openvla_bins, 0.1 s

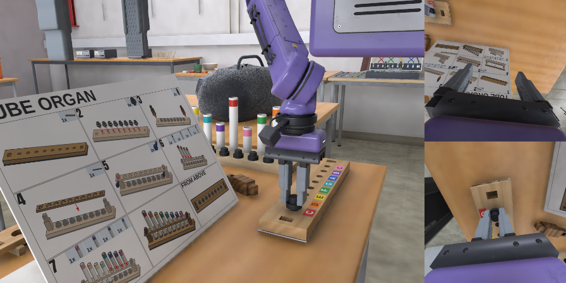R 149 99 660, 3 96 26, -87 -10 48, 19. L -120 -103 396, 3 96 27, -55 24 -80, 94. Base. Camera 330, -2 -96 -27

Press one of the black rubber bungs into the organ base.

129 128 127 128 128 128 1 128 128 128 128 128 128 255 128 128 128
